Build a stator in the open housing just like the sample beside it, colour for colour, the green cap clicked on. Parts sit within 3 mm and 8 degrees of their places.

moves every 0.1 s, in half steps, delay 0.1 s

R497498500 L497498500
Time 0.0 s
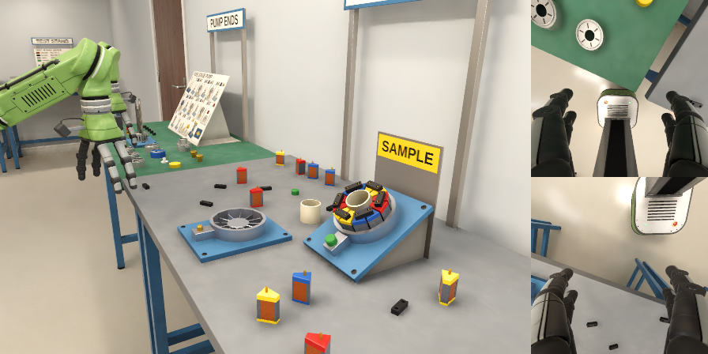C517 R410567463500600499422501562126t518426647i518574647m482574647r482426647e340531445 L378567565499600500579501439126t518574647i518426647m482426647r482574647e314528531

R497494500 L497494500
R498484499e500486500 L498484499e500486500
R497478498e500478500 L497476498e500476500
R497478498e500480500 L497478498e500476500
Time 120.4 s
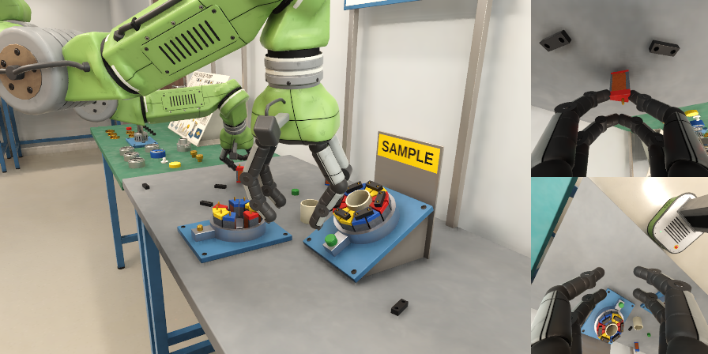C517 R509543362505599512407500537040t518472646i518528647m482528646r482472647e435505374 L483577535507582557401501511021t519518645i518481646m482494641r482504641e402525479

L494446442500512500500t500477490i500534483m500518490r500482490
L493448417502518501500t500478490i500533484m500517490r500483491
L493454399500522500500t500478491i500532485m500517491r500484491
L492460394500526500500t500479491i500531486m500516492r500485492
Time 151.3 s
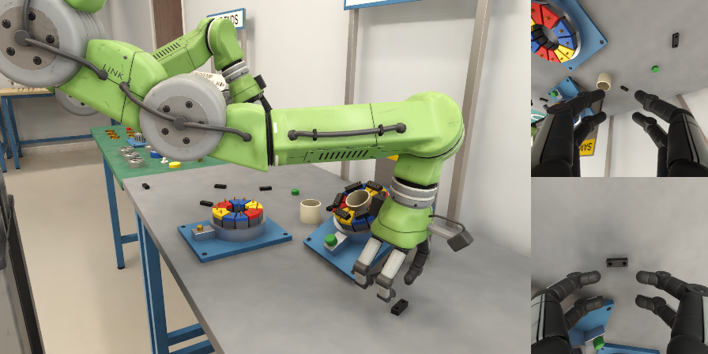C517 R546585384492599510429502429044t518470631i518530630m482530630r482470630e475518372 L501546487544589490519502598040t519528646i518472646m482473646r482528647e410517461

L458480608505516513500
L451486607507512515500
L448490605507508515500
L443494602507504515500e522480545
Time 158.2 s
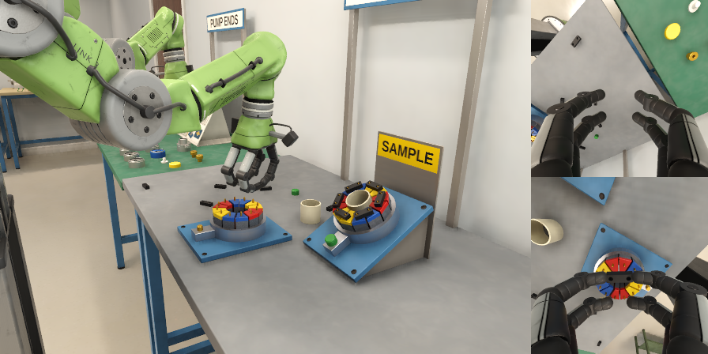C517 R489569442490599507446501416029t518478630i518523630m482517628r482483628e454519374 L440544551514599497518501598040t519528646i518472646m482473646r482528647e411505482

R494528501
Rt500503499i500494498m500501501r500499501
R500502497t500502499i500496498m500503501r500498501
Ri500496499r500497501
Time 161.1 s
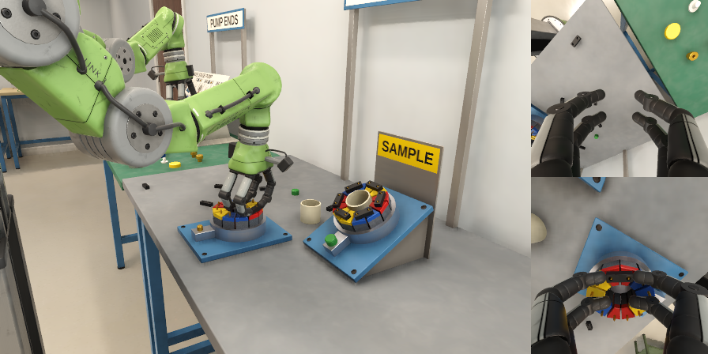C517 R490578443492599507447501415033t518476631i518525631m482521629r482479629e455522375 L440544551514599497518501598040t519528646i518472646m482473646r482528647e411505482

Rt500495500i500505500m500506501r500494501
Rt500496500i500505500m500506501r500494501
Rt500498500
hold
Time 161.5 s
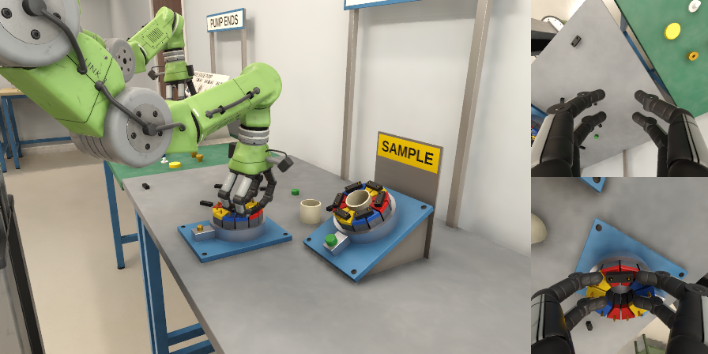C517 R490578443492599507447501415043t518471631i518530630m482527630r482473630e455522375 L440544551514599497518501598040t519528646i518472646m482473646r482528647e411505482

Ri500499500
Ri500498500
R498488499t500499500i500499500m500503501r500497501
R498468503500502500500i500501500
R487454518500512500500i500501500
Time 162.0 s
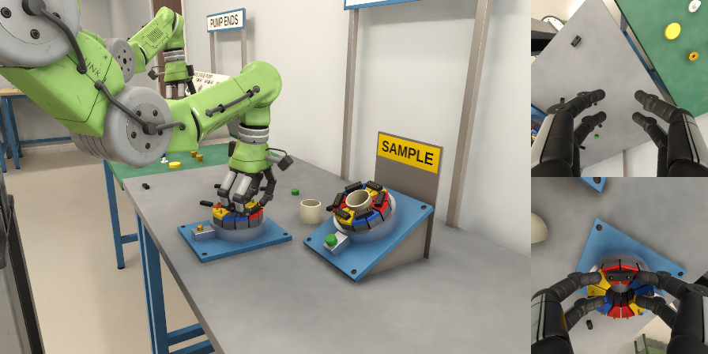C517 R490577443492599507447501415043t518470631i518529630m482529631r482471631e455522375 L440544551514599497518501598040t519528646i518472646m482473646r482528647e411505482

R473452542500530500500
R463462562500546500500
R461480575502558501500
R461494575502564501500
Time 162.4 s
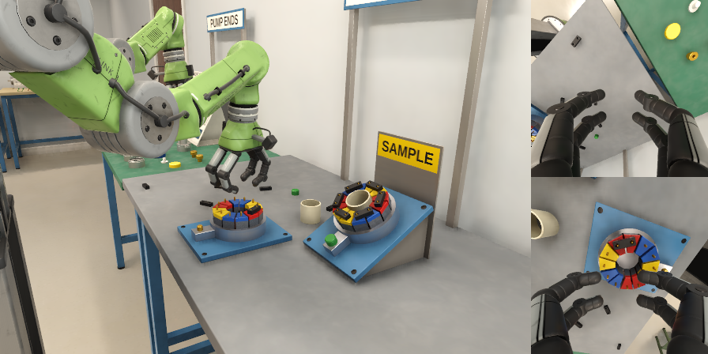C517 R483568455494599509424501435044t518470631i518530630m482531631r482469631e457521381 L440544551514599497518501598040t519528646i518472646m482473646r482528647e411505482

R465502571502566501500
R464508565502566501500
R463514562504564501500
R460518563504564501500
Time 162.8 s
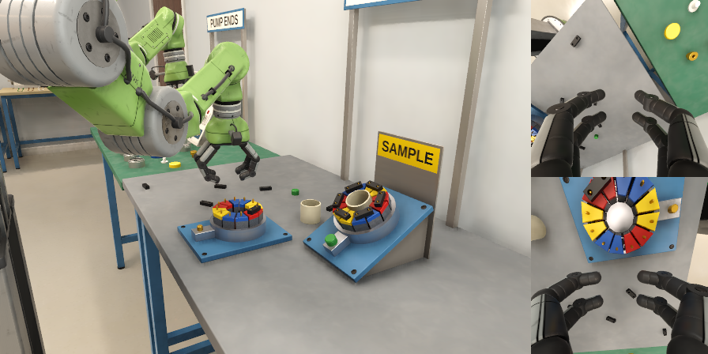C517 R475570470499599511403501477044t518470631i518530630m482531631r482469631e458524390 L440544551514599497518501598040t519528646i518472646m482473646r482528647e411505482

R461520568503566500500
R463526569503566500500
R463532569503564500500
R466540562504556501500
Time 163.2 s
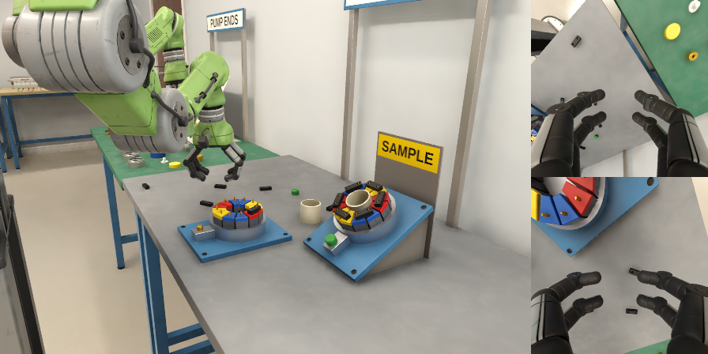C517 R467575485505599511403502524044t518470631i518530630m482531631r482469631e456525402 L440544551514599497518501598040t519528646i518472646m482473646r482528647e411505482

R471544551504546501500
R481544533503534500500
R490538515503520500500
R496526502
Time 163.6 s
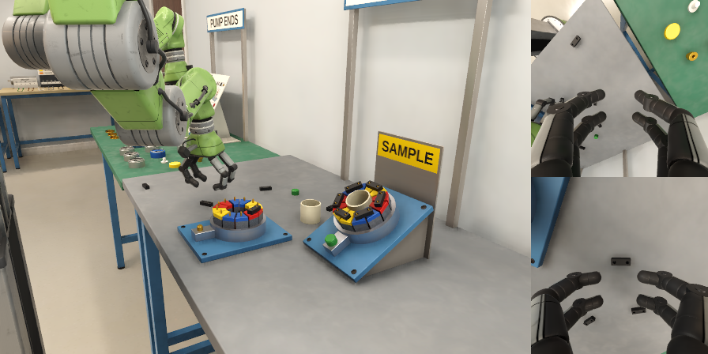C517 R463584494508599510412502548044t518470631i518530630m482531631r482469631e455525409 L440544551514599497518501598040t519528646i518472646m482473646r482528647e411505482

R500512497502502501500
hold
hold
hold
R500510497
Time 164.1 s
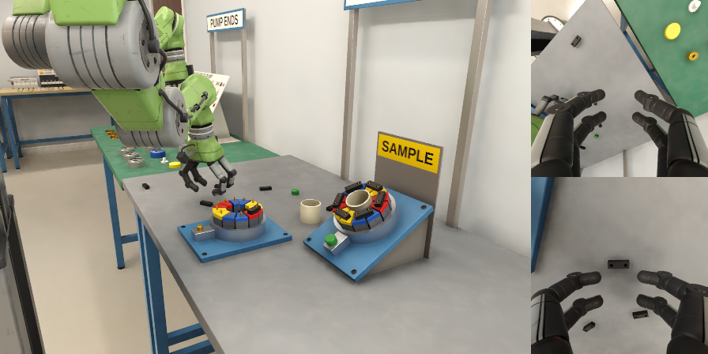C517 R463586494507599510413501549044t518470631i518530630m482531631r482469631e455525409 L440544551514599497518501598040t519528646i518472646m482473646r482528647e411505482

R502520497
R502530494
R502532494
R500528493
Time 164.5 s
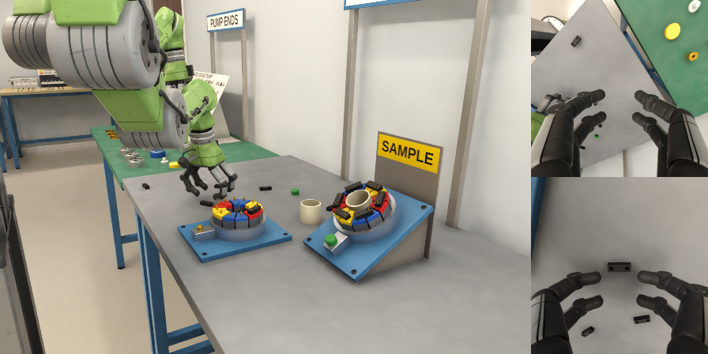C517 R463590494507599510413501549044t518470631i518530630m482531631r482469631e455526409 L440544551514599497518501598040t519528646i518472646m482473646r482528647e411505482

R501520496
R500510497
hold
Ri500501501
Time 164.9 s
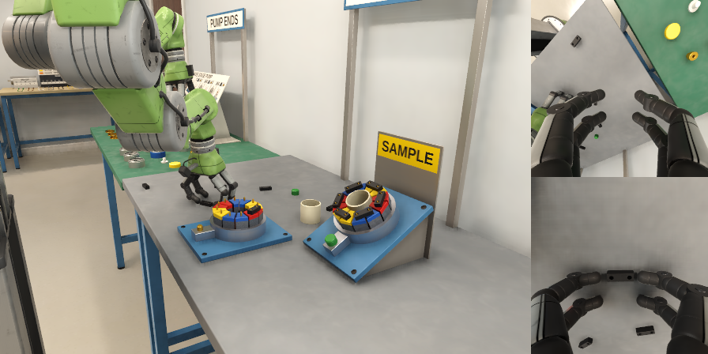C517 R464594493507599510413501549043t518470630i518530630m482531631r482469631e455527409 L440544551514599497518501598040t519528646i518472646m482473646r482528647e411505482

Rt500504500i500498501m500497500r500503500
Rt500509500i500492501m500491500r500509500
Rt500504500i500498500m500497499r500503499
Rt500501499i500497499m500496498r500504498
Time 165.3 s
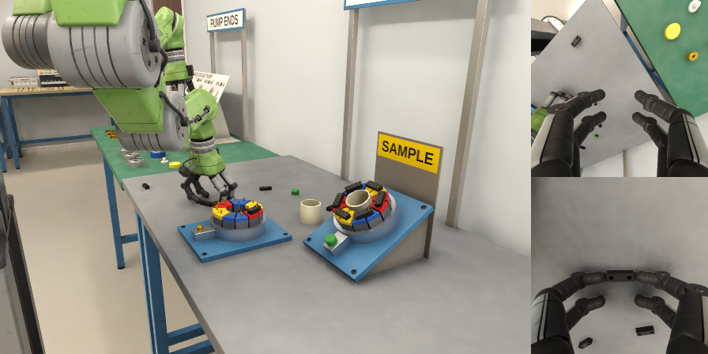C517 R464594494507599510413501549033t518476630i518525630m482525631r482475631e455527409 L440544551514599497518501598040t519528646i518472646m482473646r482528647e411505482

Rt500502499i500495499m500495498r500505498 L500498497
Rm500495498r500505498
Rm500496499r500504499
Rt500503499i500495499m500497499r500503499
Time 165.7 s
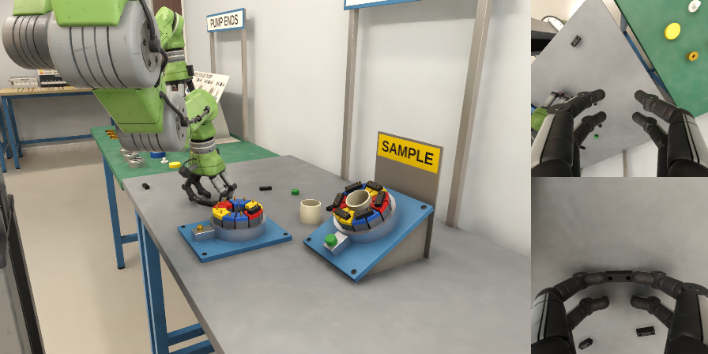C517 R464594493507599510413501549030t518477629i518523629m482520628r482480628e455527409 L440544551514599497518501598040t519528646i518472646m482473646r482528647e411505482

Rt500504500m500497500r500503500
Rt500504499i500495499
R498492496t500504499i500494499m500498500r500503500
R498482496
R499472494t500504499r500501500
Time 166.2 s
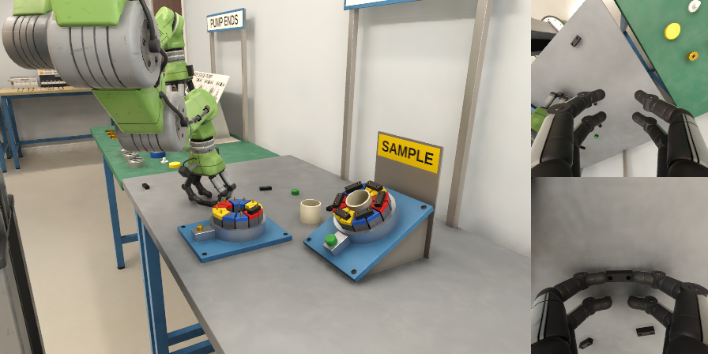C517 R464592493507599510413501549029t518478630i518523630m482518628r482483628e455527409 L440544551514599497518501598040t519528646i518472646m482473646r482528647e411505482

R501466488500504500500t500503499i500496499m500501501r500498501
R506456475500508500500m500502501
R511448461500512500500t500503499
R514444439500520500500m500501500
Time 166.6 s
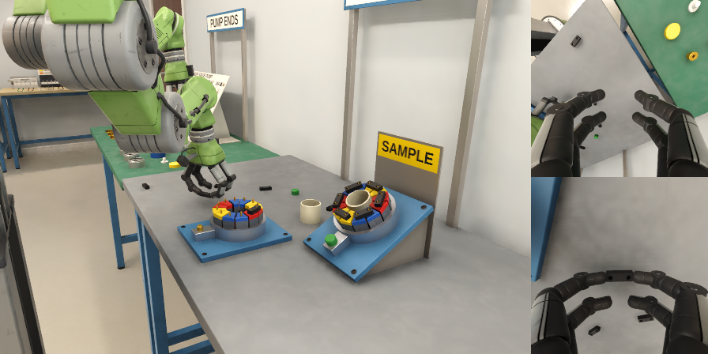C517 R465584489508599511415501553029t518478630i518523630m482519629r482481629e455527404 L440544551514599497518501598040t519528646i518472646m482473646r482528647e411505482

R518444422500526500500t500504499i500495498m500499500r500501500e500498441
R525446410498532499500i500494498
R529450403498536499500m500497499r500502499
R530458399497538500500t500505498i500492497r500502499
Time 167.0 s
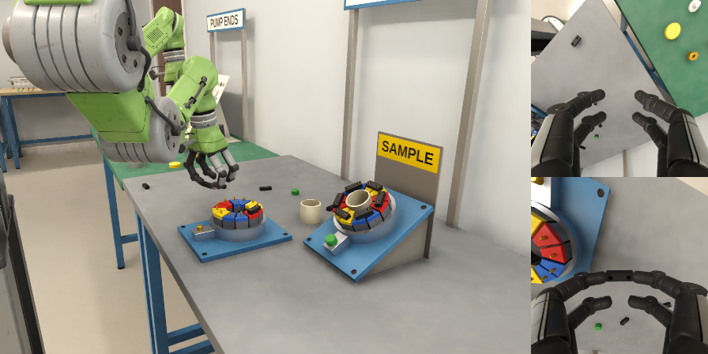C517 R470573472510599510428500570029t518478631i518523630m482518629r482482629e455527389 L440544551514599497518501598040t519528646i518472646m482473646r482528647e411505482

R530468399497538500500
R529478400497534500500
R527488406498528499500
R524506421497522498500
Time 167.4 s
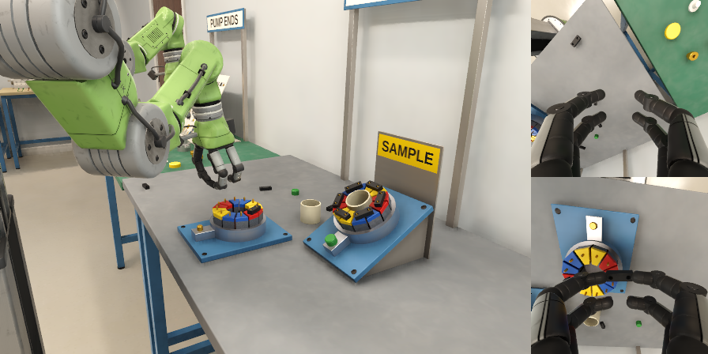C517 R476568454511599507445500583029t518478631i518523630m482517628r482483628e454527378 L440544551514599497518501598040t519528646i518472646m482473646r482528647e411505482

R517522441496516499500
R510530465497510500500
R503528485t500503499i500495499m500502501r500498501
R501518496i500496499m500503501r500497501
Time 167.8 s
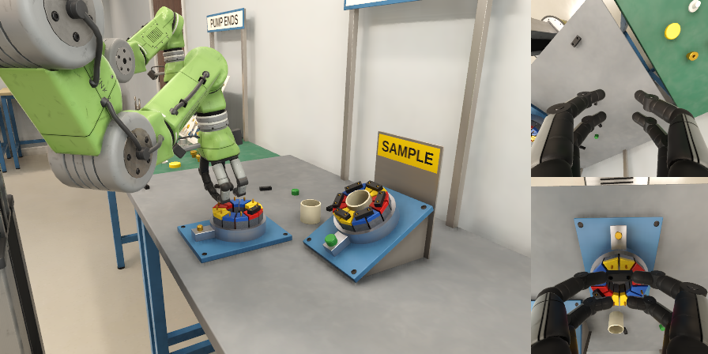C517 R479573444512599505454501589029t518478631i518523630m482517628r482483628e451529367 L440544551514599497518501598040t519528646i518472646m482473646r482528647e411505482

hold
hold
hold
R500502497500498500500
R498504499
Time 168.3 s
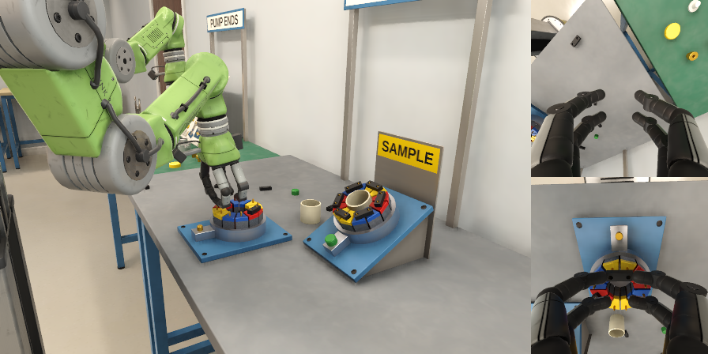C517 R479574444512599505453501588029t518478631i518523630m482519629r482481629e451529367 L440544551514599497518501598040t519528646i518472646m482473646r482528647e411505482

R498504499500498500500
R498506499
R500508497
R500508497
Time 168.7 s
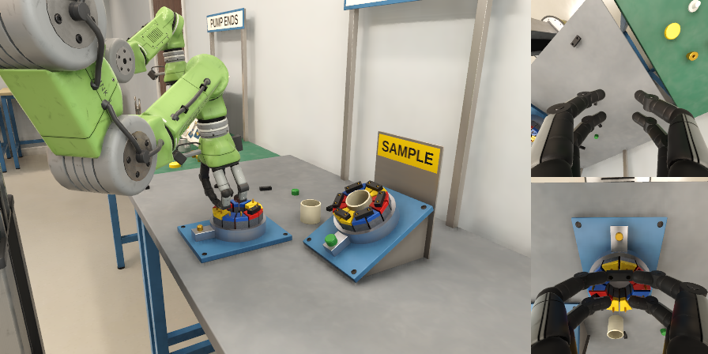C517 R479575444512599505452501588029t518478631i518523630m482519629r482481629e451529367 L440544551514599497518501598040t519528646i518472646m482473646r482528647e411505482

R500508497
R500508497
R500506497
R501506498
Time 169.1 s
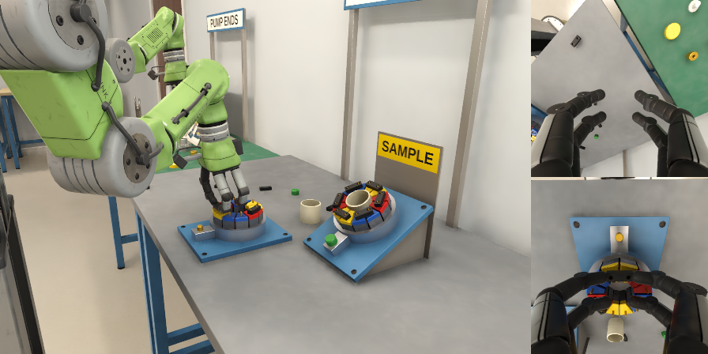C517 R479577444511599505452501588029t518478631i518523630m482519629r482481629e451530367 L440544551514599497518501598040t519528646i518472646m482473646r482528647e411505482

R501506498
R500504497
R498502499
hold
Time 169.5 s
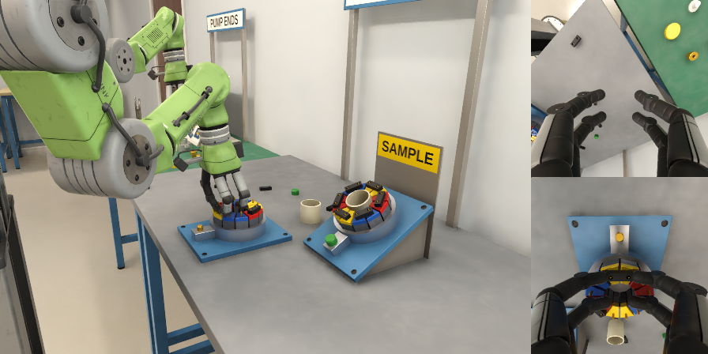C517 R479578444511599505452501588029t518478631i518523630m482519629r482481629e451530367 L440544551514599497518501598040t519528646i518472646m482473646r482528647e411505482

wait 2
Lt500502501i500498501m500497501r500502500
Lt500513504i500487504m500486504r500513503
Lt500528504i500471504m500470504r500530503
Lt500535501i500462500m500462500r500539500
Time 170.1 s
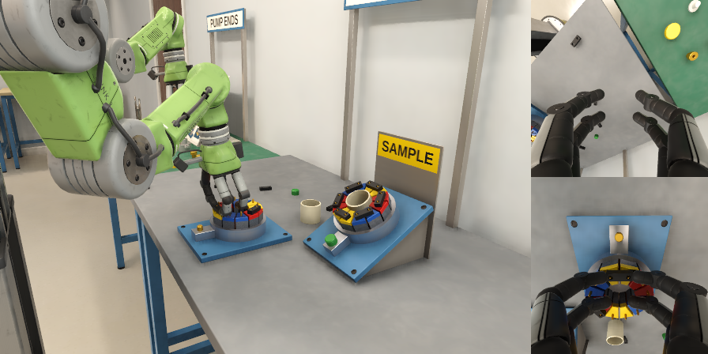C517 R479578445511599505452501588029t518478631i518523630m482519629r482481629e451530367 L440544551514599497518501598056t519536649i518464649m482464649r482535649e411505482

Lt500529497i500467496m500467496r500533497
Lt500519496
Lt500511497
Li500497499r500503499
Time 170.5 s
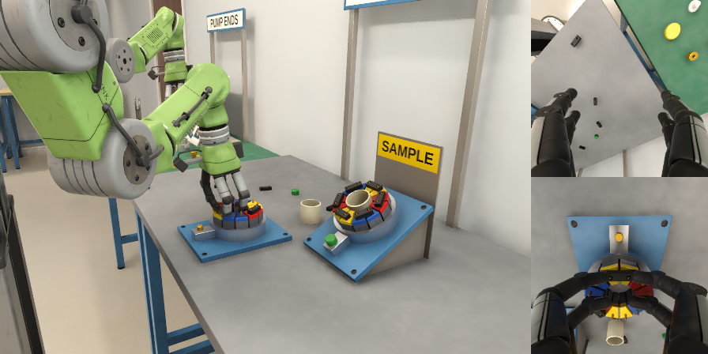C517 R479578445511599505452501588029t518478631i518523630m482519629r482481629e451530367 L440544551514599497518501598125t519570648i518429647m482429647r482571648e411505482

Lt500502500
Lt500499500
Rt500501499i500498499 L496504492500502500500t500492500i500506500m500506500r500495500
Rt500499500i500499500 L488516482500508497500t500487500i500512500m500512500r500489500
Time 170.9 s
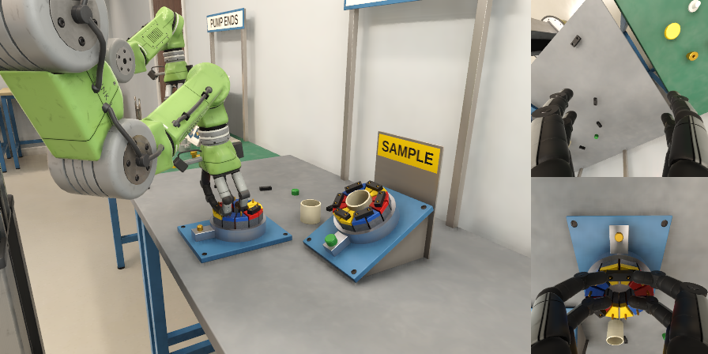C517 R479578445511599505452501588029t518478631i518523630m482519629r482481629e451530367 L440544551514599497518501598126t519574647i518426646m482426646r482574647e411505482

Ri500501500m500501500r500499500 L477532467499516494500t500489500i500512500m500512500r500489500
Rt500499500i500502500m500502500r500498500 L466546454497524493500t500491500i500511500m500511500r500490500
Rt500498500i500503500m500503500r500497500 L456560444497534490500t500494500i500511500m500511500r500490500
Rt500497500i500503500m500504500r500496500 L449572437494544488500t500495500i500512500m500512500r500490500
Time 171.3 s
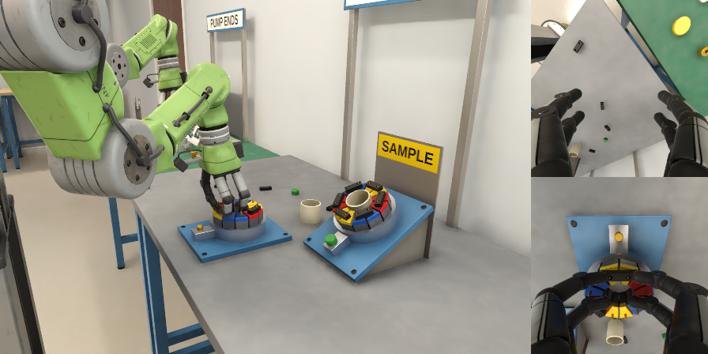C517 R479578445511599505452501588032t518476631i518525631m482520629r482480629e451530367 L435552544517598494531501595103t519560647i518441647m482441647r482560647e408510473

R502488497t500495500i500505500m500505500r500495500 L446578435492552487500t500495500i500511500m500511500r500490500
R507470497i500505500m500505501r500495501 L445578439490554486500t500493499i500512496m500511496r500490499
R521456498500496500500t500498500i500502500m500504501r500496501 L447574443489552487500t500492500i500512492m500512492r500489497
R544450497499490502500i500499500 L452570444490548490500t500492500i500512487m500513487r500489492
